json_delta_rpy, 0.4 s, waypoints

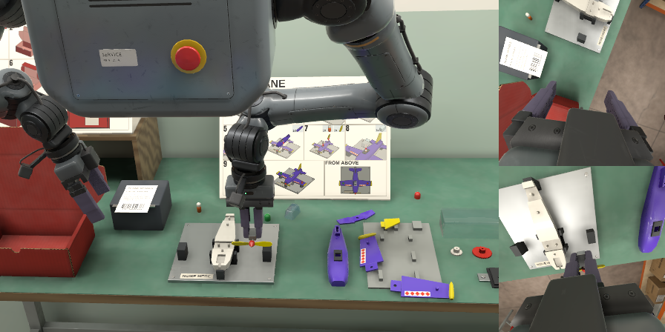R 233 -85 896, 0 0 -100, 0 -100 0, 15. L 206 224 982, 6 -34 -94, -99 -17 0, 94. Base. Camera -936 -234 1737, 86 11 -50, 9 -99 -5

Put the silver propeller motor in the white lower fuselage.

{"right": {"position": {"x": -28.1, "y": 66.3, "z": -19.4}, "rotation": {"roll": -0.2, "pitch": 0.3, "yaw": 0.0}, "grip": 0.00}, "left": {"position": {"x": 0.3, "y": 0.0, "z": 0.2}, "rotation": {"roll": -0.1, "pitch": 0.0, "yaw": 0.0}}, "base": {"forward": -0.4, "left": 0.1, "turn_left": 0.0}}
